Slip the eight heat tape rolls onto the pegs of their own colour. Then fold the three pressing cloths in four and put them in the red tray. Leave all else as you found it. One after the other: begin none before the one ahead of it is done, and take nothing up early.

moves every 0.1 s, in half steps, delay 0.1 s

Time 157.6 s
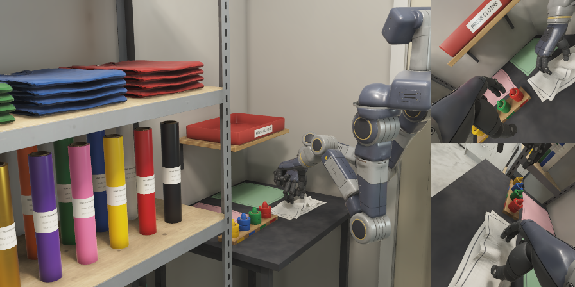C513 R576669753500600500429500430067t515506624i523589626m506588626r490540565l479538558e653638733 L560641700486598515567521429068t515495624i524412625m506412625r490460567l479461560e610646619

R543500455500498500500i500506500r500501502
R538500462t500498500l500501501
R527500476
R513500489
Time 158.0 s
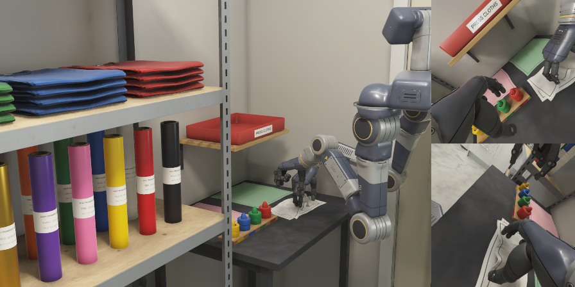C513 R584669745499600500430500429080t515499624i524595626m507594625r490541566l479539559e659642726 L560641700486598515567521429068t515495624i524412625m506412625r490460567l479461560e610646619

hold
R502498498
hold
hold
R500504498502500502500
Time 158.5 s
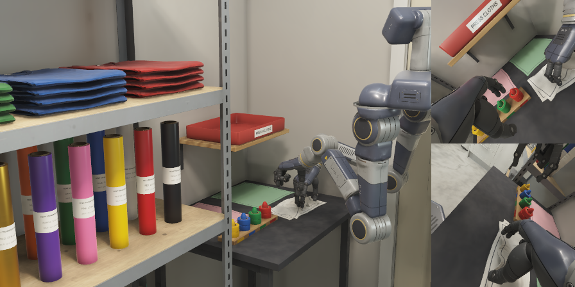C513 R584669745500600500430500429080t515499624i524595626m507594625r490541566l479539559e660642726 L560641700486598515567521429068t515495624i524412625m506412625r490460567l479461560e610646619

R500508500504500504500
R502512500506500506500
R502514502506500506500
R500518502504500506500
